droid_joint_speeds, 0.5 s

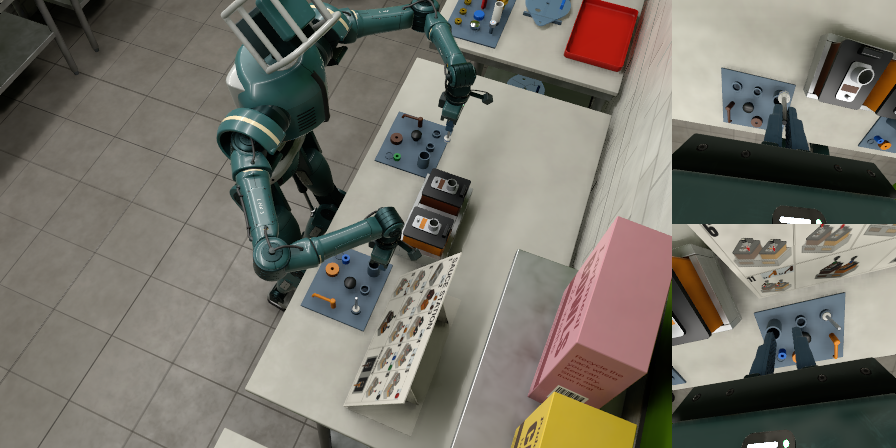R joints 80 56 -88 106 -98 85 49, 444 -260 167, 1 0 -100, 1 -100 0, 24. L joints 81 45 -76 101 -94 99 55, 465 204 237, -1 0 -100, 0 -100 0, 7. Torso joints 459. Base. Camera 664 -1018 1679, -22 46 -86, 91 41 -2

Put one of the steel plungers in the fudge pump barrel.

[-0.12, 0.49, 0.00, 0.13, -0.03, -0.14, -0.34, 0.78, 0.10, -0.64, -0.04, -0.56, -0.05, 0.03, 0.08, 1.00, 0.000, 0.000, 0.000, 0.000]
